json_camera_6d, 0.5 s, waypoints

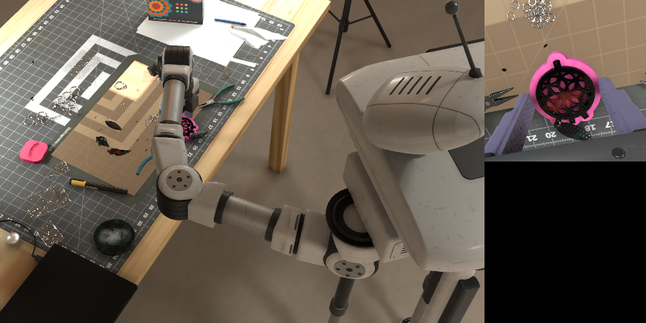R -154 -96 2017, -3 60 80, 47 -69 54, 68. Camera 2338, 3 -60 -80
{"arm": {"position": [-0.154, -0.096, 2.017], "rotation": [-0.881, -0.395, 0.261, 0.472, -0.694, 0.543], "gripper": 0.068}}

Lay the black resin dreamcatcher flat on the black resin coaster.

{"arm": {"position": [-0.154, -0.095, 2.018], "rotation": [-0.881, -0.395, 0.261, 0.472, -0.695, 0.543], "gripper": 0.068}}
